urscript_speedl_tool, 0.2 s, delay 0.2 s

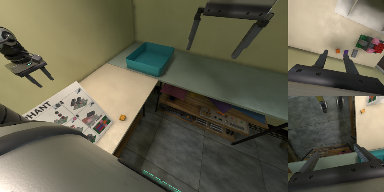R 193 123 279, 0 100 0, -91 0 42, 110. L -516 335 380, 0 100 0, -40 0 -92, 50. Base. Head 25 50. Camera 1342, 0 77 64, 100 0 0

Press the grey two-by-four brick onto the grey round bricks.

speedl(in_tool([0.000, 0.000, 0.000, 0.00, 0.00, 0.00]), a=5) # right
rq_move(0) # right
speedl(in_tool([-0.069, 0.163, 0.157, 0.00, 0.00, 0.00]), a=5) # left
rq_move(138) # left
set_base([0.000, 0.000, 0.00])
set_head([0.00, 0.00])
